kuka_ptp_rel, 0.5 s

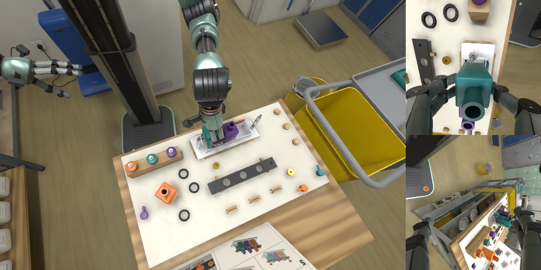R joints -42 8 136 55 -90 -83, 188 -76 196, -3 76 -65, 1 65 76, 126, tips 0 -75 146, 12 74 147, -12 74 147. L joints -5 22 111 17 -102 19, 399 349 136, 6 9 -99, -97 -21 -8, 44, tips 0 30 145, 12 -30 146, -12 -30 146. Torso joints 945. Base. Camera 628 252 692, -37 11 -92, 18 98 5

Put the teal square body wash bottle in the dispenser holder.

L: PTP_REL {A1 -0.97, A2 -1.77, A3 -0.06, A4 -2.07, A5 0.98, A6 -0.50}
L: GRIP(29.3)
